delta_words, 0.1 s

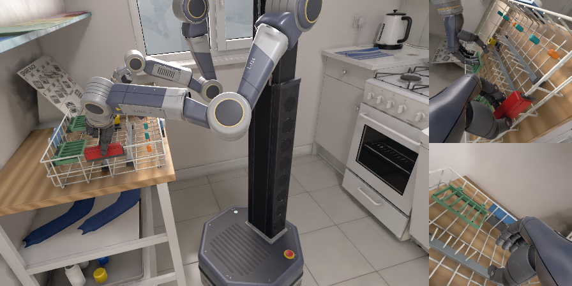R -425 378 874, -16 99 -5, -95 -17 -27, 36, tips 15 21 124, 21 72 125, 4 72 125, -12 73 122, -27 75 110. L -356 388 678, -32 95 -4, 26 5 -96, 16, tips 16 -29 125, 25 -60 126, 6 -61 125, -10 -42 58, -22 -40 53. Base. Camera 1328, -3 50 87, 100 6 0

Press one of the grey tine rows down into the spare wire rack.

R right 0 open 1t500500500m500500501r500500500l500500500 L right 1 down 2 away 1 tipaway 0 close 2t500500500l500500500 B500500500
